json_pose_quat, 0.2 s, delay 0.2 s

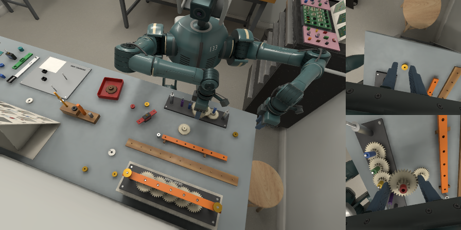R 381 5 122, 0 0 -100, 95 -31 0, 62. L 442 263 134, 0 0 -100, 95 -31 0, 26. Base. Camera 795 -144 785, -50 4 -86, -2 100 5
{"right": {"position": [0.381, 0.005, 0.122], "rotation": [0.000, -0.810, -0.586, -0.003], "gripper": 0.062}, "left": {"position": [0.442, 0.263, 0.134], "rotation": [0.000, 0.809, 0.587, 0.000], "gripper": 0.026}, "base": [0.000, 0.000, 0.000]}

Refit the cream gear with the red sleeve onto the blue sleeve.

{"right": {"position": [0.311, -0.019, 0.120], "rotation": [0.001, -0.810, -0.586, -0.001], "gripper": 0.048}, "left": {"position": [0.441, 0.263, 0.134], "rotation": [0.000, 0.809, 0.587, -0.001]}}
